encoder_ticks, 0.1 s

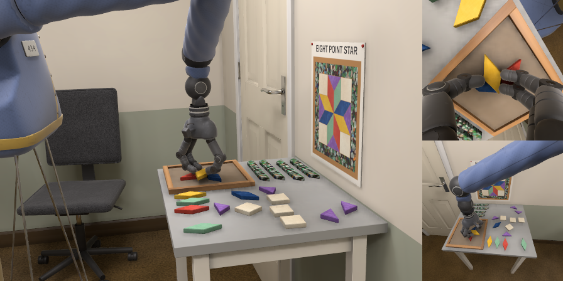R joints 100 12 -117 115 -63 -2 49, 590 58 34, 0 1 -100, -78 63 0, 27, tips 0 -26 159, 15 23 160, -15 23 160. Torso joints 704. Base. Camera 535 -1298 446, 6 97 -22, 100 -7 -4
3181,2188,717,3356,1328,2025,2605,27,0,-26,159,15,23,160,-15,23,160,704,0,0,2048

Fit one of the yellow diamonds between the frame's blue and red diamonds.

3175,2186,714,3352,1330,2019,2601,12,0,-20,157,15,18,158,-15,20,158,704,0,0,2048
